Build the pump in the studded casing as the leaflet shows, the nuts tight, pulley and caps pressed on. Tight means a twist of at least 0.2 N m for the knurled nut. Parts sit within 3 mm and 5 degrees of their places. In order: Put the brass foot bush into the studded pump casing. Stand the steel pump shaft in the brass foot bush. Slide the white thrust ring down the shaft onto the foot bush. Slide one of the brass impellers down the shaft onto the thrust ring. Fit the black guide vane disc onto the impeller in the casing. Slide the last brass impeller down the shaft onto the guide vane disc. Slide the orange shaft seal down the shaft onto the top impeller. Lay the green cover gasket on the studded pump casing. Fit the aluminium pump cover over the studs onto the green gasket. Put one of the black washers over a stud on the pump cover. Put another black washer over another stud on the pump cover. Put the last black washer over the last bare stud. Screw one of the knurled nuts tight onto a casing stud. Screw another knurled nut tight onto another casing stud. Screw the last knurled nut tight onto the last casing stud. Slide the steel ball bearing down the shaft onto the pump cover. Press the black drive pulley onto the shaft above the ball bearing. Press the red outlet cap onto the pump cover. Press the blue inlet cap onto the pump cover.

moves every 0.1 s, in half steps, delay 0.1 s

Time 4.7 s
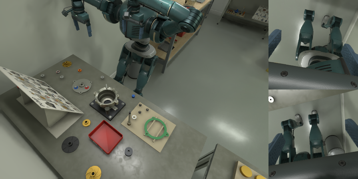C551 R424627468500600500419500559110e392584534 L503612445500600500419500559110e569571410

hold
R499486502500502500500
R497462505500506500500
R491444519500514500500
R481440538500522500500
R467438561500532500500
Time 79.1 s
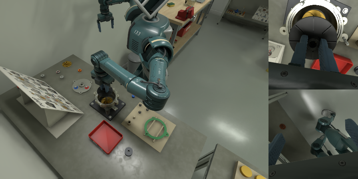C551 R451654534500600500578500562110e502606588 L468656372500600500588500452021e527602324

L502550499
L504568499
L504570499
L502564501
L502552501500500500511e496506499
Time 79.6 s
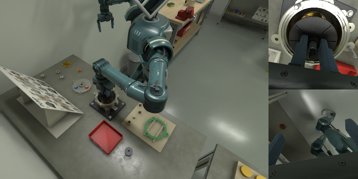C551 R451654534500600500578500562110e502606588 L469671371500600500588500452021e527607323

L502530499
L500510500
hold
hold
hold
R497478497500500500460 L500472500
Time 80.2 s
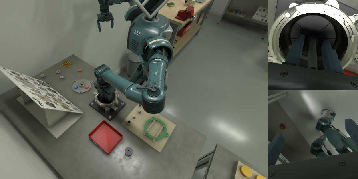C551 R451654534500600500578500562110e502606588 L469676372500600500588500452032e526607324

R489460490500500500460 L500440500
R470472475500502500460 L499408498
R451500455500502500460 L499394498500504500500
R427524435500504500460 L501406498500530500500
R411536422500504500460 L509430495500558500500
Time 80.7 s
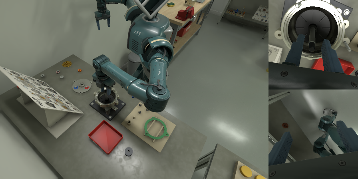C551 R445649528500600500579500562077e490613586 L469659371500600500587500451032e528603324

R403544414500504500468e372566424 L517458487500578500500
R402544412500504500500e393530425 L525482479500586500500
R401542410501506502500e405508422 L531498475500590500500
R400542413501506502500e414500417 L531504477500592500500
R401542415501504502500 L527506478500590500500
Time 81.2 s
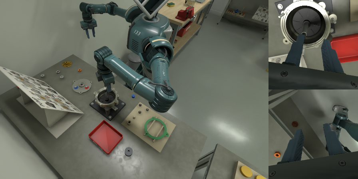C551 R420659506501600500581499558036e459626567 L474649368499600500538500407032e535604323

R401542417499504502500 L525506479500590500500
R401544415499506502500 L526508481500592500500
R399544415501506502500 L526508481500592500500
R399542415501504504500 L526506481500590500500
R401542417499504504500 L525506479500590500500
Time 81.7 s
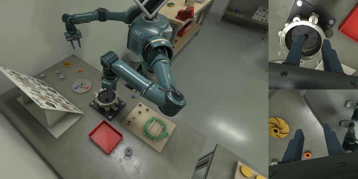C551 R392671482502600500584498554036e439629534 L482650362499600500450500413032e546610323

R417544431 L527506478500590500500
R436546447499502502500 L527506478500590500500
R461554471501502502500 L529508478500592500500
R480556489 L533508477500590500500
R492540500e502512491 L536508474500584500500e544530511
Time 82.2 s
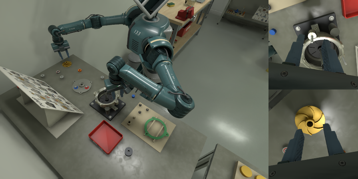C551 R376684467501600500585499552036e435630512 L489652356500600500403500477032e557615324

Re502508501 L535508474500572500500
L521506484500544500500
L509502494499518498500
R499502502
hold
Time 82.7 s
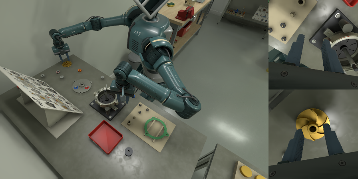C551 R376687467500600500585500552036e436631511 L495653352500600500402500520032e563620326

hold
hold
R500502500
R499504498
R501506496
R500508494
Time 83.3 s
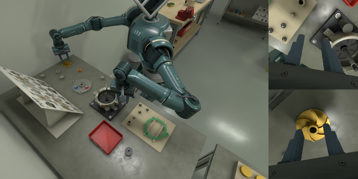C551 R375688467500600500585500552036e436631511 L495653352500600500402500520032e563620326

R501508496
R501510498
R502512499
R500512500
R500512500
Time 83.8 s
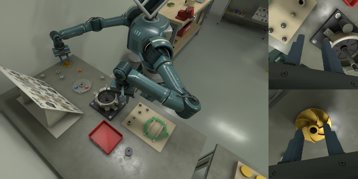C551 R376690466500600500585500552036e436632510 L495653352500600500402500520032e563620326

R500512500
R500510500
hold
hold
R500500500501500502464
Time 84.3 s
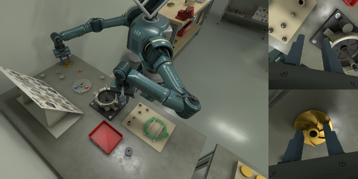C551 R376693466500600500585500552036e436634510 L495653352500600500402500520032e563620326

hold
hold
hold
hold
hold
R502472501500498500500
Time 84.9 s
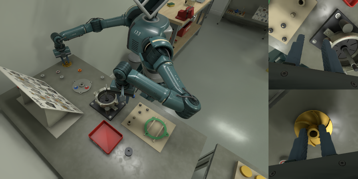C551 R376693466499600500585500552021e436634510 L495653352500600500402500520032e563620326

R506444509499496498500
R521424525498492501500
R541424545500488500500
R556420562500484500500
R562418570499482498500
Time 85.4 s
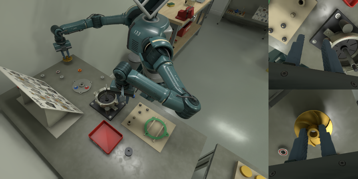C551 R380680471499600500582501557021e436630522 L495653352500600500402500520032e563620326

R565418572499480498500
R565416574499480498500e531464591
R567416573499482498500e536450590
R564422570501484498500e538442579
R553434558501488498500e536452565
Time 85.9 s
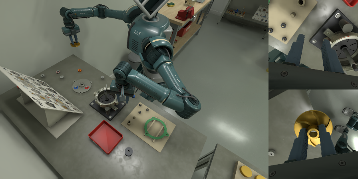C551 R397658490499600499572501570021e443621547 L495653352500600500402500520032e563619326

R539452544499492498500e530460544
R523474523e516474523
hold
R500498500
hold
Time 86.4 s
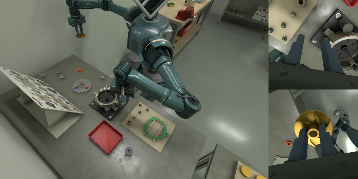C551 R406648499500600500567500574021e449613557 L495653352500600500402500520032e563620326

hold
hold
B499501502
B498503510
B495506520
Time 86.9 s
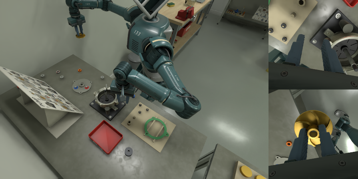C551 R405648499500600499567500575021e449613557 L496653351500600500402500519032e563620326

B492510532
B489513542
B487516552
B485518559
B483520567
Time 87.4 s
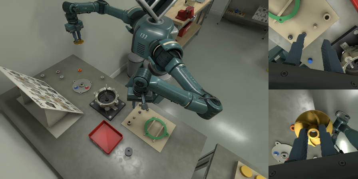C551 R408648471500600500553500585021e442613535 L522653341500600500400500502032e593620327

B481521573
B479523577
B478524580
B478524581
B478524583
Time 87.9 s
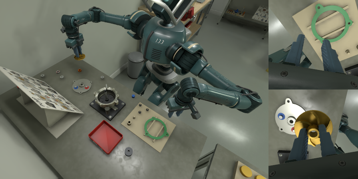C551 R424648426500600500527500596021e438613497 L570653333500600500403500474032e642620340

B479523581
B480523579
B481522573
B482520568
B484518561
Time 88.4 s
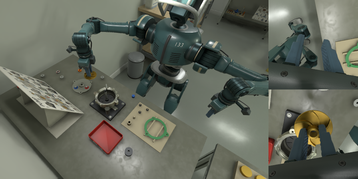C551 R448648391500600500502500600021e442613467 L612653337500600500413500451032e677620360

B487516552
L498500501 B489513542
B492510532
B495506522
B498503511
